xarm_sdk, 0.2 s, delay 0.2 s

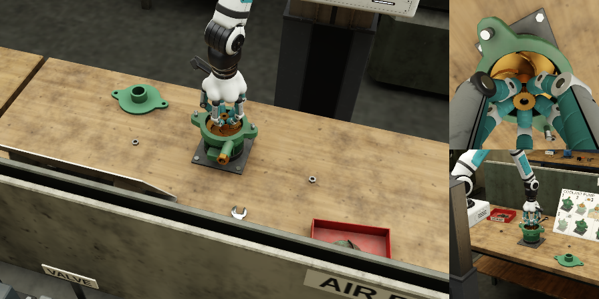R 477 -194 134, 0 0 -100, -15 99 0, 21, tips 0 -18 147, 18 -6 146, 11 15 147, -10 15 146, -17 -5 146. Base. Camera 1366 54 1090, -62 -17 -76, -27 96 1
arm.set_servo_cartesian([477.5, -193.9, 133.9, 179.9, -0.1, -171.3])
arm.set_gripper_position(110)
arm.move_thumb(0.0, -18.4, 146.7)
arm.move_index(17.7, -6.2, 146.2)
arm.move_middle(10.7, 14.8, 146.6)
arm.move_ring(-10.1, 15.1, 146.2)
arm.move_little(-17.3, -5.3, 146.4)
base.move(0.0, 0.0, 0.0)

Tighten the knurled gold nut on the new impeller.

arm.set_servo_cartesian([477.3, -193.6, 134.3, 180.0, -0.2, -220.9])
arm.set_gripper_position(32)
arm.move_thumb(0.0, -6.5, 140.9)
arm.move_index(3.9, -0.6, 138.5)
arm.move_middle(1.6, 0.8, 137.6)
arm.move_ring(-2.5, 2.9, 138.7)
arm.move_little(-2.1, -1.4, 138.1)
